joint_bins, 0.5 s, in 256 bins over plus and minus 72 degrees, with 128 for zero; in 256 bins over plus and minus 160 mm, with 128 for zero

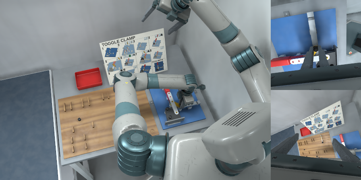R joints 84 -10 -49 70 62 -97 72, 683 221 557, 23 43 -87, -2 -89 -45, 128. L joints 61 18 -94 91 61 -78 9, 540 27 71, 0 -1 -100, -93 -37 0, 17. Torso joints 930. Camera -100 211 1292, 50 8 -86, 13 -99 -1

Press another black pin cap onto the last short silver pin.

128 128 128 128 128 128 128 255 128 128 128 128 128 128 128 64 128
